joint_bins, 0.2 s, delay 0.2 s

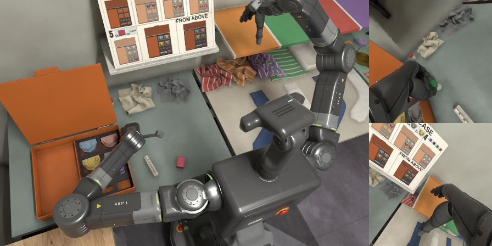R joints 129 30 -68 81 -96 111 -130, 471 -149 1306, 0 0 -100, 100 0 0, 96, tips 15 -12 123, 21 106 124, 4 106 125, -13 107 122, -28 104 102. L joints 96 82 -106 131 50 -55 57, 409 310 866, 0 0 -100, -100 9 0, 9, tips 15 -30 124, 16 -65 125, 6 -44 66, -10 -41 59, -21 -40 53. Torso joints 249. Base. Camera -132 360 1901, 46 -23 -86, -34 -94 7

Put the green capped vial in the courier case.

128 128 128 128 128 128 128 255 128 128 128 128 128 128 128 128 128 128 128 128 128 128 128 136 134 137 131 144 119 117 0 128 128 128 128 128 128 128 128 127 127 127 127 128 128 127 128 128 128 128
